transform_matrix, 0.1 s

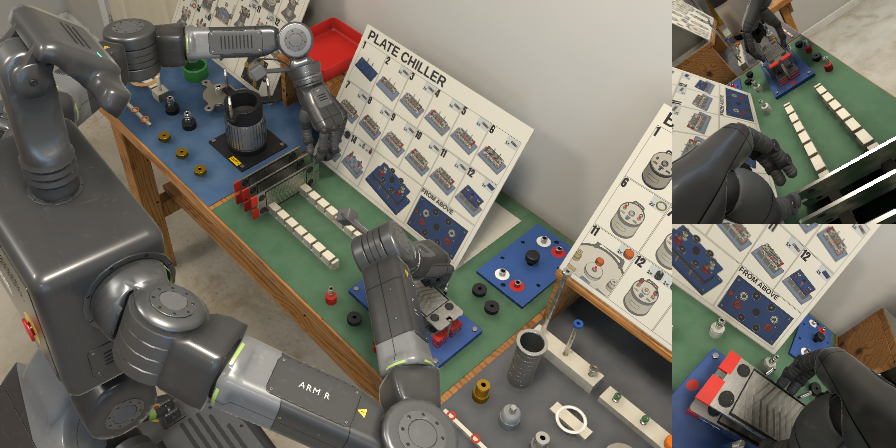R 479 -220 77, 1 1 -100, 100 4 2, 55, tips 15 11 124, 23 80 125, 6 81 125, -10 42 56, -22 42 51. L 534 146 88, -14 -1 -99, -6 100 0, 14, tips 15 -33 125, 24 -61 125, 6 -61 125, -10 -40 66, -22 -39 60. Base. Camera -105 -747 1103, 41 53 -75, 79 -61 0
right matrix: -0.041 0.999 0.015 0.479 0.999 0.041 0.008 -0.220 0.008 0.015 -1.000 0.077; gripper: 0.055; thumb: 0.015 0.011 0.124; index: 0.023 0.080 0.125; middle: 0.006 0.081 0.125; ring: -0.010 0.042 0.056; little: -0.022 0.042 0.051
left matrix: -0.989 -0.058 -0.139 0.534 -0.058 0.998 -0.010 0.146 0.139 -0.002 -0.990 0.088; gripper: 0.014; thumb: 0.015 -0.033 0.125; index: 0.024 -0.061 0.125; middle: 0.006 -0.061 0.125; ring: -0.010 -0.040 0.066; little: -0.022 -0.039 0.060
base: 0.000 0.000 0.000

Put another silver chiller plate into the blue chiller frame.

right matrix: -0.041 0.999 0.019 0.478 0.999 0.041 -0.028 -0.220 -0.029 0.018 -0.999 0.078; gripper: 0.040; thumb: 0.016 0.023 0.123; index: 0.023 0.075 0.125; middle: 0.006 0.075 0.124; little: -0.021 0.042 0.051
left matrix: -0.989 -0.050 -0.140 0.533 -0.049 0.999 -0.008 0.146 0.140 -0.001 -0.990 0.085; thumb: 0.015 -0.032 0.125; little: -0.021 -0.039 0.060
